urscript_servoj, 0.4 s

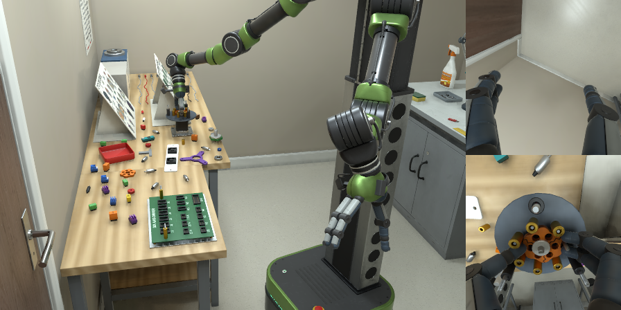R joints 56 45 30 27 -102 46, 438 -666 899, -1 -3 -100, -22 -97 4, 49, tips 0 -33 132, 12 33 134, -12 33 134. L joints 41 37 76 -30 -114 -46, 532 685 1090, 33 35 -88, -94 6 -33, 126, tips 0 75 145, 12 -74 147, -12 -74 147. Torso joints 748. Base. Camera 1101 1258 1654, -40 -81 -43, -90 44 1
servoj([0.9755, 0.7802, 0.5294, 0.4742, -1.7753, 0.8076]) # right
rq_move(155) # right
set_thumb([0.000, -0.033, 0.132]) # right
set_index([0.012, 0.033, 0.134]) # right
set_middle([-0.012, 0.033, 0.134]) # right
servoj([0.7161, 0.6382, 1.3329, -0.5232, -1.9852, -0.8033]) # left
rq_move(0) # left
set_thumb([0.000, 0.075, 0.145]) # left
set_index([0.012, -0.074, 0.147]) # left
set_middle([-0.012, -0.074, 0.147]) # left
set_torso([0.748])
set_base([0.000, 0.000, 0.0000])

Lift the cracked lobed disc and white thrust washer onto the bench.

servoj([0.9757, 0.7600, 0.5866, 0.4778, -1.8089, 0.8246]) # right
rq_move(165) # right
set_thumb([0.000, -0.031, 0.131]) # right
set_index([0.012, 0.031, 0.133]) # right
set_middle([-0.012, 0.032, 0.134]) # right
